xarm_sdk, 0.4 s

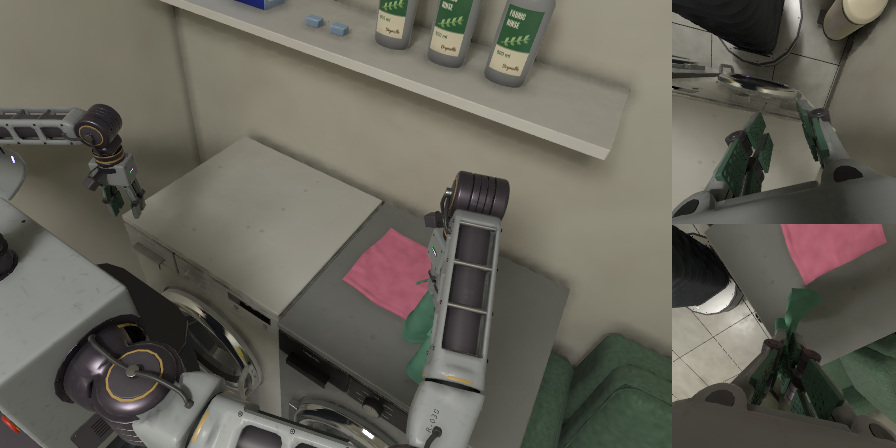R 485 -508 1148, 0 -1 -100, 69 -73 0, 6. L 366 266 1018, 0 0 -100, -50 87 0, 44. Camera -50 -569 1788, 62 35 -70, 55 -83 7
right.set_servo_cartesian([485.4, -507.7, 1147.9, 179.9, 0.5, 43.4])
right.set_gripper_position(43)
left.set_servo_cartesian([366.0, 265.8, 1017.5, -179.9, -0.2, -150.3])
left.set_gripper_position(331)

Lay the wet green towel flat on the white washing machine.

right.set_servo_cartesian([461.1, -422.0, 1147.2, 180.0, 0.2, 22.7])
right.set_gripper_position(28)
left.set_servo_cartesian([366.0, 265.7, 1017.8, -180.0, -0.3, -150.3])
